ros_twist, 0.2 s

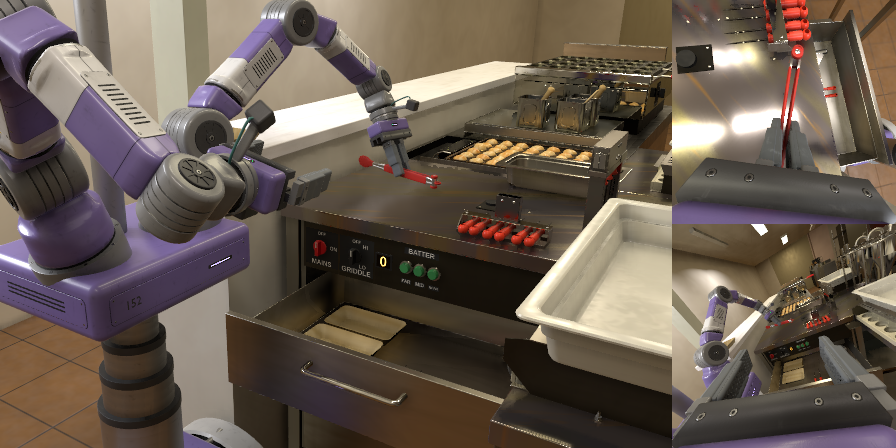R 443 -93 615, -12 99 -7, 96 10 -25, 94. L 253 633 424, 47 -16 -87, -32 -95 0, 12. Camera 944 -781 831, -50 80 -33, 85 53 1

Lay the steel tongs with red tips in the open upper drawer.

right_twist: {linear: {x: 0.000, y: 0.000, z: 0.000}, angular: {x: 0.00, y: 0.00, z: 0.00}}
right_gripper: {position: 0.094}
left_twist: {linear: {x: 0.032, y: -0.035, z: 0.014}, angular: {x: 0.01, y: -0.10, z: 0.17}}
left_gripper: {position: 0.007}
